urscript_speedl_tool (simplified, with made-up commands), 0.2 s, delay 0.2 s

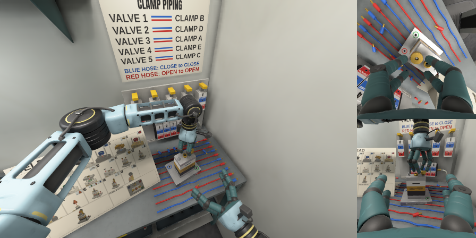R 112 456 204, -51 -7 86, 86 0 51, 112, tips 19 -66 131, 19 66 131, -19 66 131, -19 -66 131. L 40 457 362, 0 100 0, -37 0 -93, 33, tips 19 24 131, 19 -25 131, -19 -24 131, -19 24 131. Base. Camera 1467, 0 62 78, 100 0 0

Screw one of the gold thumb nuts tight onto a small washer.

right: speedl(in_tool([0.000, 0.000, 0.000, 0.00, 0.00, 0.00]), a=5)
right: rq_move(0)
right: set_thumb([0.000, 0.000, 0.000])
right: set_index([0.000, 0.000, 0.000])
right: set_middle([0.000, 0.000, 0.000])
right: set_ring([0.000, 0.000, 0.000])
left: speedl(in_tool([0.011, 0.038, -0.002, 0.00, 0.01, -1.92]), a=5)
left: rq_move(181)
left: set_thumb([0.000, 0.000, 0.000])
left: set_index([0.000, 0.000, 0.000])
left: set_middle([0.000, 0.000, 0.000])
left: set_ring([0.000, 0.000, 0.000])
set_base([0.000, 0.000, 0.00])
